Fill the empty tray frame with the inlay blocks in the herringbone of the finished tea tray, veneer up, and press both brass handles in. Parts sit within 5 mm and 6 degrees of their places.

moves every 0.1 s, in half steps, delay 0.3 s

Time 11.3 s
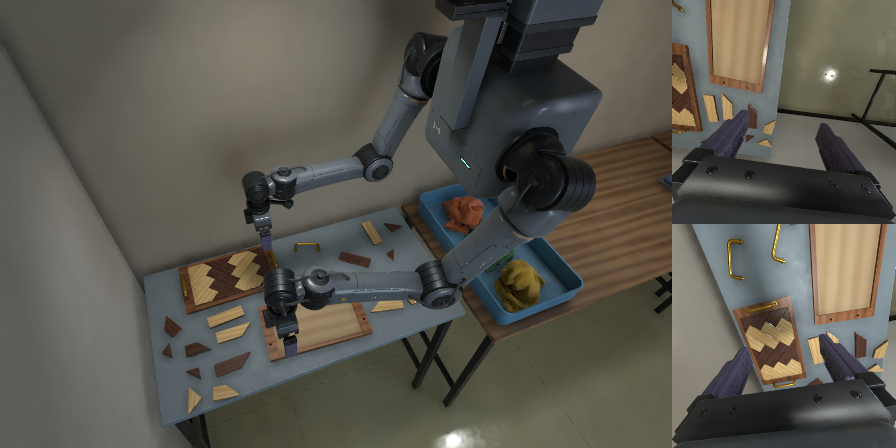C549 R452761465500600500533500405094e537707496 L477747373500600500532500405094e566704385

hold
R494500499499500506500 L498502500
R484502500496500514500 L496504499
R478502499493500519500 L494504501
R476498498493500521500 L492504501
R474494498492500523500 L492506501
R474494498494500525500 L491508503
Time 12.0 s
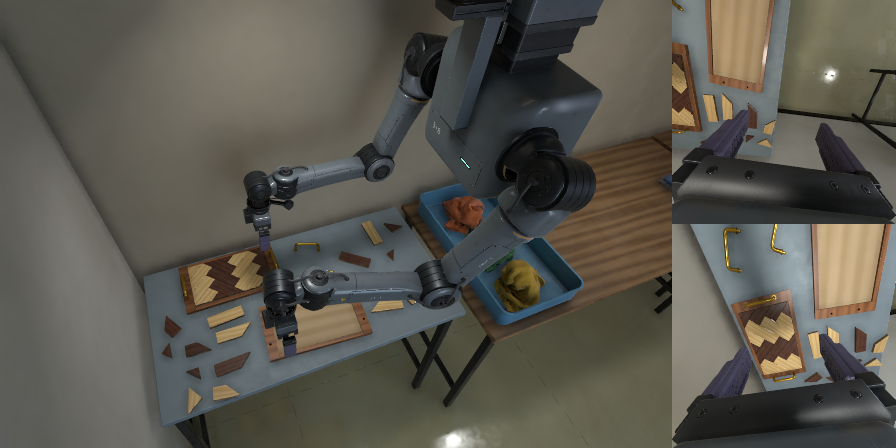C549 R450761465493600498533500405094e538708497 L476748373500600500532500405094e566703385

R474492498494500525500 L491510503
R476490498492500525500 L490510500
R474484498492500525500 L490508500
R474482498492500525500 L490508502
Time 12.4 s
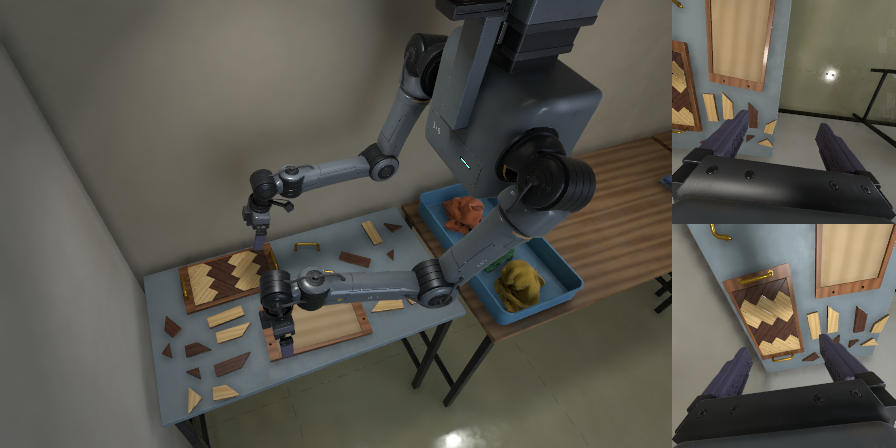C549 R444760464475597493533501405094e541709499 L474750374500600500532500405094e564703385

R474476498492500527500 L488510502
R476474498491498529500 L488512500
R476470498491498529500 L488512500
R478468499491500529500 L488510500
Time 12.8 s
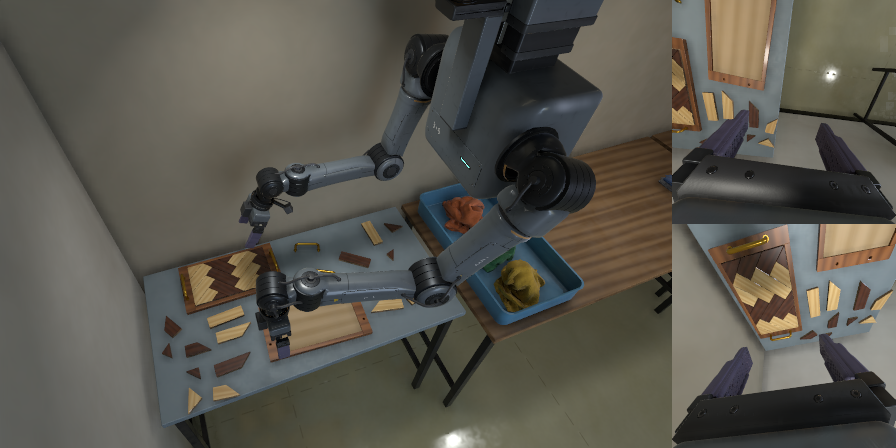C549 R438756464457589487532502405094e546711502 L472752374500600500532500405094e562702385

R480464499491500531500 L488510500
R484458498491498531500 L488512500
R486454500491498531500 L488512500500502500500
R487452504491498531500 L488510500500506500500
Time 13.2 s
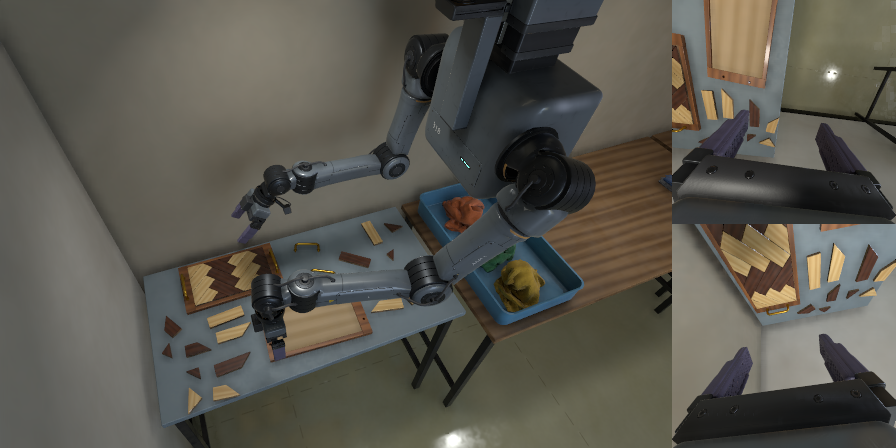C549 R433750463438576481532503405094e551712504 L469754374500600500532500405094e559700385

R489448504491498531500 L488510500500508500500
R491444503491498531500 L488510500500510500500
R494442501489498533500 L488510500500512502500
R500440502489498533500 L490510502500512502500
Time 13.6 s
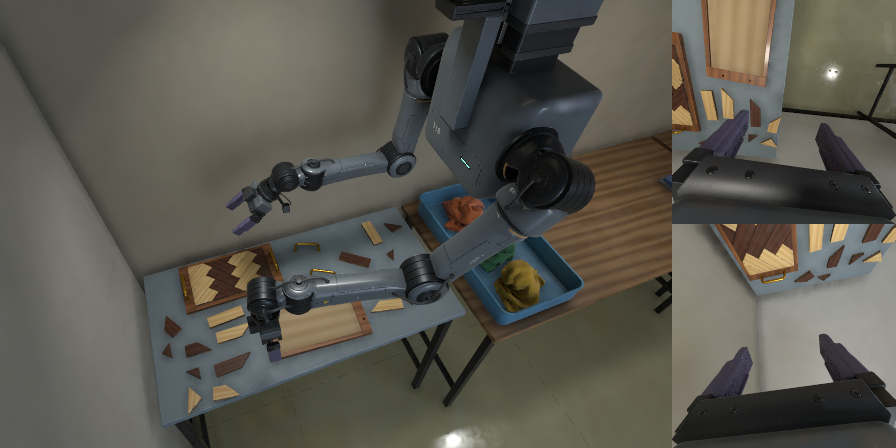C549 R430739464423559475533504406094e556712508 L466757374500600500529500404094e557698385

R506436501491498533500 L490508500500512500500
R510432500491498533500 L488506498500514500500
R514430498491498533500 L490506498500514500500
R516428499489496533500 L494508501500516500500
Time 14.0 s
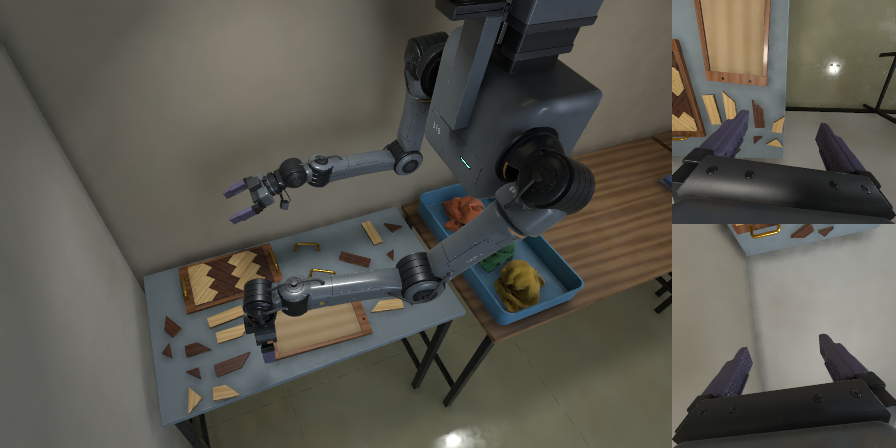C549 R429726464411536470533505406094e562713511 L464759374499600500521500402094e554696385

R518424501489496535500 L494506501500516500500
R521424505491498535500 L494504501500516500500
R529424507491496533500 L496502499500518500500
R535426508489496533500 L498502498500518500500
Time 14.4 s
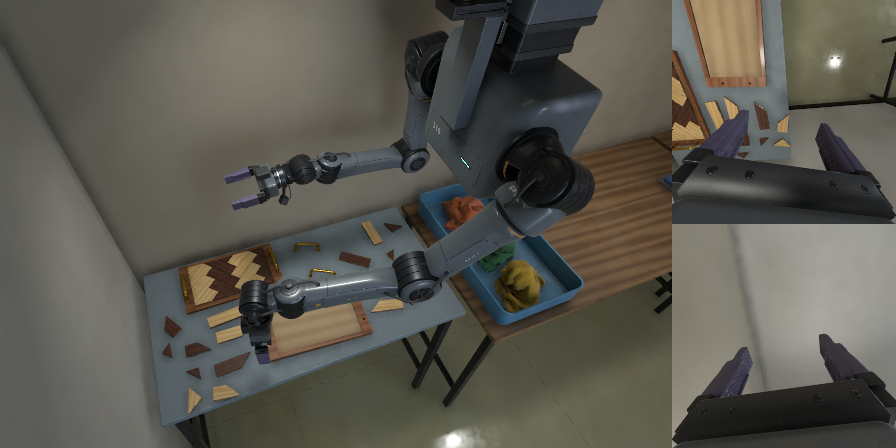C549 R432710464406510466534506406094e568712513 L462761374500600500509500400094e552694384

R539428510489496533500 L500502500500518500500
R543430509489496533500 L500502500500518500500
R547430507491496533500 L500500500500518500500
R549432508491496533500 L500500500500518500500
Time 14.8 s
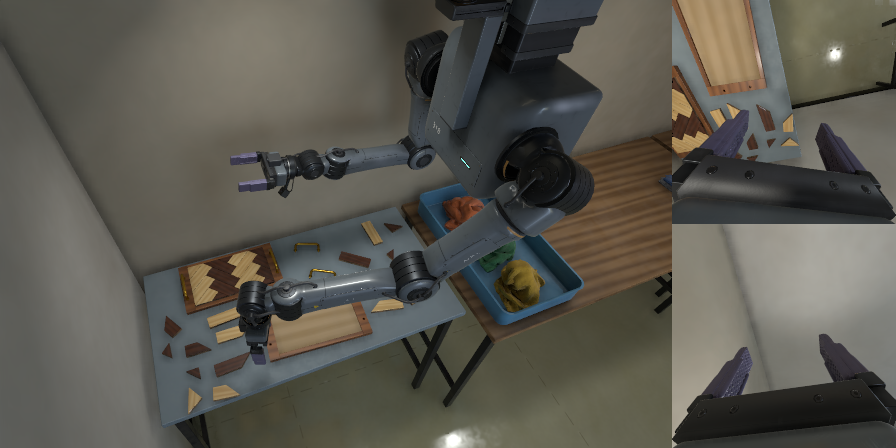C549 R439693465408484465535508406094e573712517 L461761374500600500495500400094e550693383

R551436508489496533500 L500500500500518500500
R553438508489496531500 L500500500500520500500
R557438511489496531500 L500498500500520500500
R562438516489496531500 L500498500500518500500
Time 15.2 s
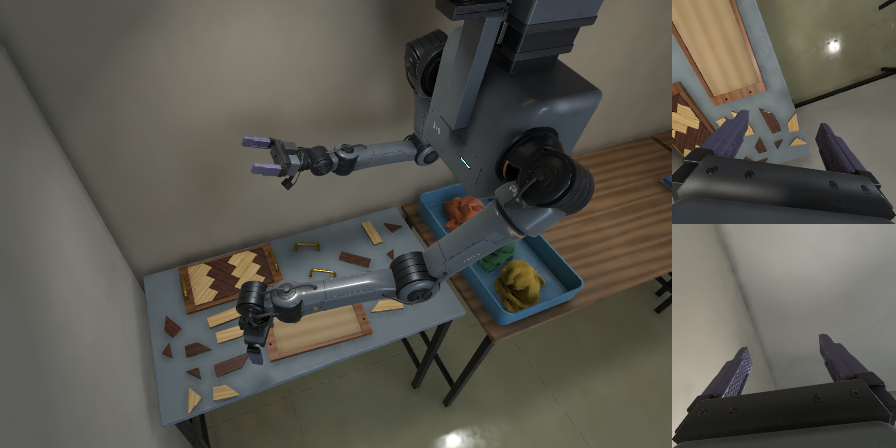C549 R450677467416459464535509407094e579710520 L461762374500600500481500402094e550693382

R564440516489494531500 L500500500500518500500
R563444514489494529500 L500500500500518500500
R560448515489496529500 L500500502500518500500
R560452519491496529500 L500500500500518500500
